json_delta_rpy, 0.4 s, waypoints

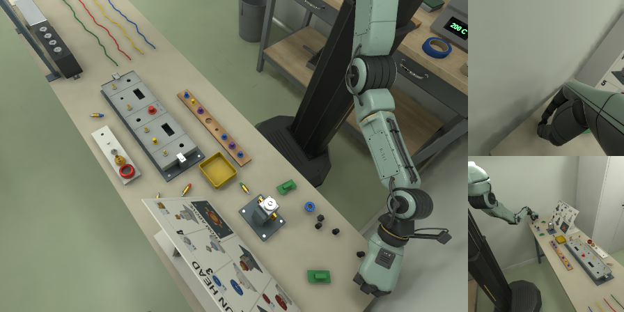R 359 710 32, -6 20 -98, 84 53 5, 2, tips 19 41 149, 22 72 150, 8 53 90, -13 48 79. Camera 744 554 799, -24 -41 -88, -90 44 4

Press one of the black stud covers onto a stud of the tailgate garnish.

{"arm": {"position": {"x": 0.7, "y": -19.6, "z": 62.9}, "rotation": {"roll": 0.0, "pitch": 0.1, "yaw": 0.0}, "grip": 0.00, "thumb": {"thumb_x": 2.1, "thumb_y": 17.6, "thumb_z": -6.3}, "index": {"index_x": 3.1, "index_y": -16.5, "index_z": -6.3}, "middle": {"middle_x": 0.0, "middle_y": -0.4, "middle_z": -6.3}, "ring": {"ring_x": 0.0, "ring_y": 0.1, "ring_z": -5.9}}}
